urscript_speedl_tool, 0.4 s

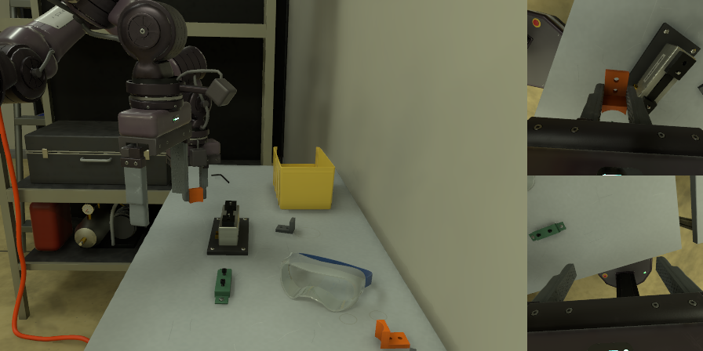R -129 206 549, 0 100 0, -22 0 -98, 110. L -149 344 949, 0 100 0, 90 0 44, 30. Base. Camera 460, 1 30 95, 100 -2 0

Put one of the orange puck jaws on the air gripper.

speedl(in_tool([0.000, -0.001, 0.000, 0.00, 0.00, 0.00]), a=5) # right
rq_move(0) # right
speedl(in_tool([0.032, 0.081, -0.017, -0.01, 0.00, 0.59]), a=5) # left
rq_move(255) # left
set_base([0.000, 0.000, 0.000])
